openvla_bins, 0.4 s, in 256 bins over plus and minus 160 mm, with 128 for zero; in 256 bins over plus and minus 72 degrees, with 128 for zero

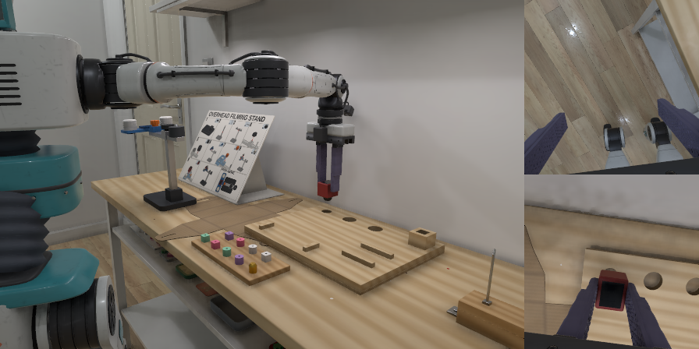R 177 29 1019, 1 97 23, 59 18 -79, 37. L -742 -148 1158, 1 97 23, 96 -7 27, 128. Base. Camera 359, -1 -97 -23

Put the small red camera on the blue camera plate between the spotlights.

108 94 114 128 128 128 2 128 128 128 128 128 128 255 128 128 128
